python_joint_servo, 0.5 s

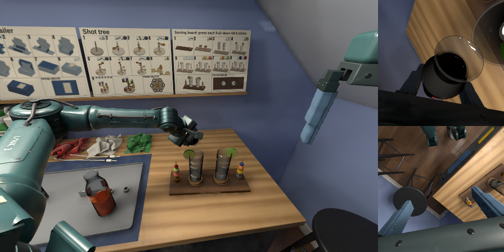R joints 120 29 -72 100 -55 115 -97, 338 -101 406, 0 0 -100, 0 100 0, 110. L joints 102 58 -107 109 56 -54 133, 580 254 171, 69 -6 -72, -66 35 -67, 58. Torso joints 436. Base. Head 26 29. Camera 112 40 511, 79 38 -48, 43 -90 0
right.servo_j([2.100, 0.512, -1.253, 1.743, -0.960, 2.004, -1.694])
right.gripper.move(0.110)
left.servo_j([1.777, 1.011, -1.860, 1.903, 0.981, -0.939, 2.324])
left.gripper.move(0.058)
torso.move(0.436)
base.move(0.000, 0.000, 0.000)
head.move(0.450, 0.499)

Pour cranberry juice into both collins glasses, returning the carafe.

right.servo_j([2.100, 0.513, -1.253, 1.745, -0.960, 2.004, -1.693])
left.servo_j([1.766, 1.008, -1.864, 1.966, 0.787, -0.993, 2.407])
left.gripper.move(0.046)
